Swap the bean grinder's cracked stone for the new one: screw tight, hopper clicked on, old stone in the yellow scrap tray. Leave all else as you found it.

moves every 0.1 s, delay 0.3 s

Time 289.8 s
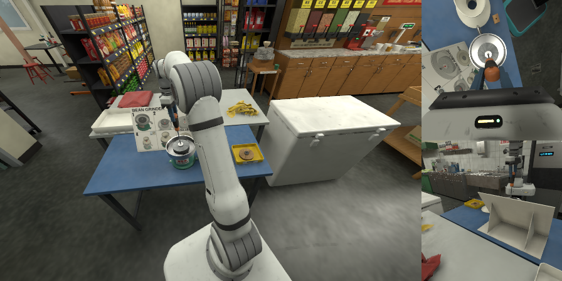C543 R453608408504599489473491404031e490534331

R501503500499537500500
R500503500499537500500
R500503500500537500500
R500503500500537501500
R501503500500537501500
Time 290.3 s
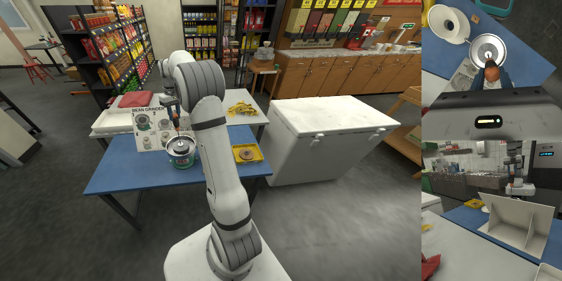C543 R453608409497599488424490436031e492533331

R500503501499537501500
R500503501499537501500
R500504500500537501500
R500504499500538501500
R500504500500538500500
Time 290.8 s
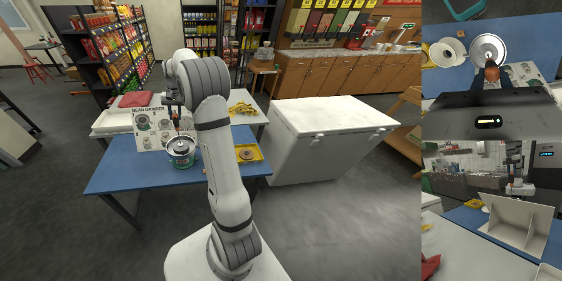C543 R454608409491599493401490495031e494531329

R500504500500537500500
R501504500500536500500
R501504499500537501500
R501503499500537500500
R500503499500537500500
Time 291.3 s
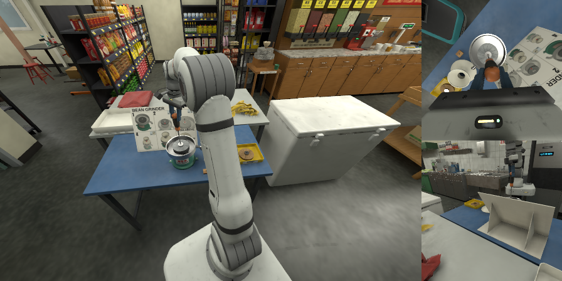C543 R455608409488599500419490557031e496528325

R500503499500535500500
R501503500499523500500
hold
R500503500
hold
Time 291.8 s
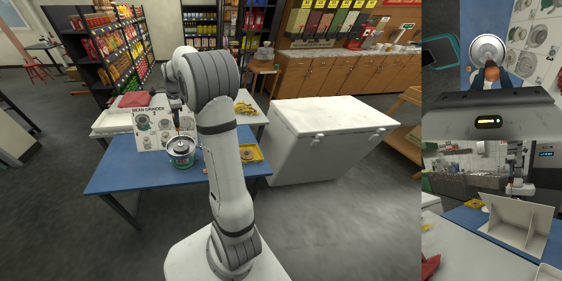C543 R455608408490599508469489594031e497526321

hold
R500502500500498500500
R500500500500496500500
R500499500
R500497500
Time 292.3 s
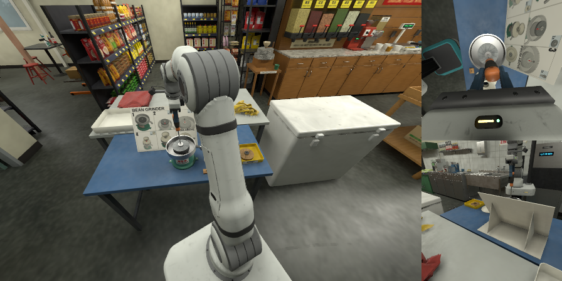C543 R455608408491599509477490597031e496526320

R500495500
R500494500500496500500
R500496500500480500500
R499498501500462500500
R499500501500452500500
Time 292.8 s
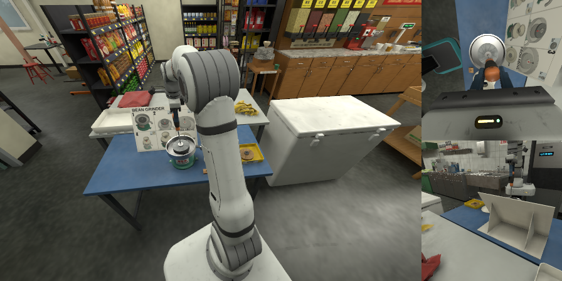C543 R455607408491599508474490596031e497526320

R499500501499450500500
R499500501500449500500
R499499501500449500500
R499499500500449500500
R499499500500450500500
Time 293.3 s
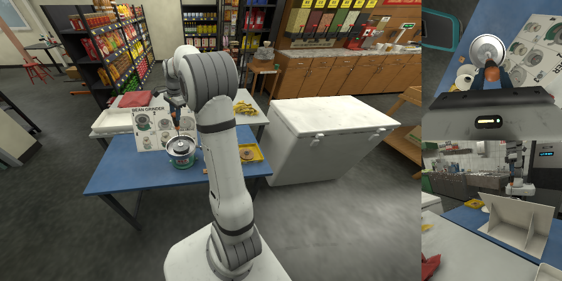C543 R455606408488599501422490562031e496528323

R498500500500450500500
R498500499500449500500
R499501498500449500500
R500500498500450500500
R500500499500450500500
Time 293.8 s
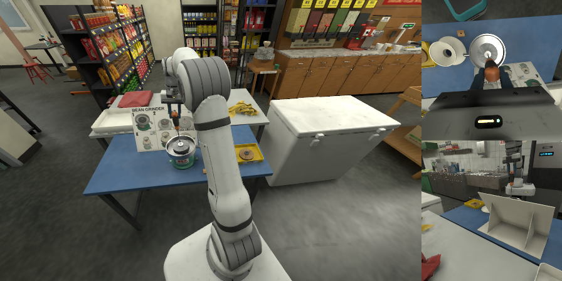C543 R454606409492599491403490478031e494531329

R499500499500449500500
R499500499500449500500
R500499498500450500500
R501499498500450500500
R501499498501449500500
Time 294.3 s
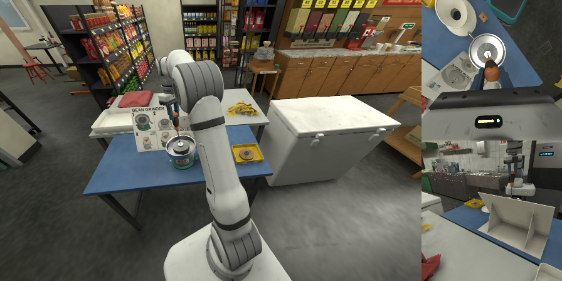C543 R453606408502599488458490410031e491534331

R501499498501449500500
R501499499500450500500
R501500499500450500500
R501499499500449500500
R501499498500449500500
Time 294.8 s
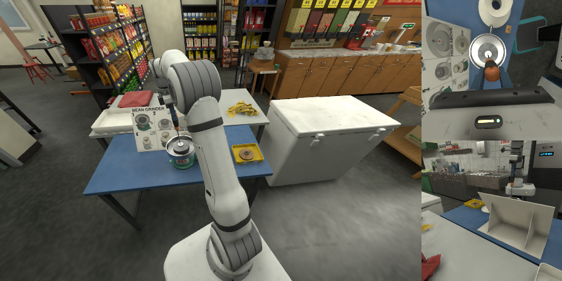C543 R453606407511599495545490411031e489532328

R502499499500450500500
R502500500500450500500
R502499500500454500500
R501499500500470500500
hold
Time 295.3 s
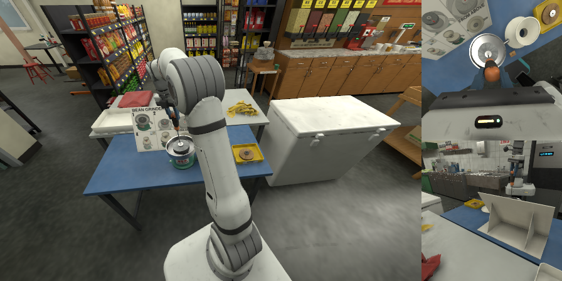C543 R454606406511599505597490479031e491529323

hold
R500499500
hold
hold
hold
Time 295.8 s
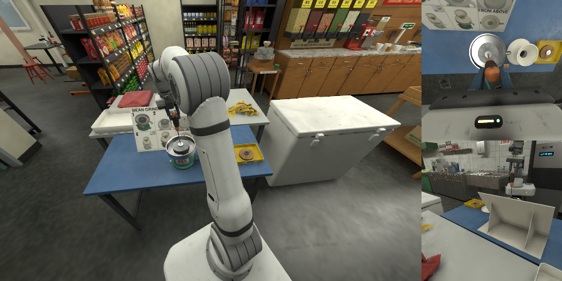C543 R455606406508599509597490523031e493528321

R500501500
R500502500501500500500
R500504500
R500504500500502500500
R500503499500504500500
R500502500500507500500
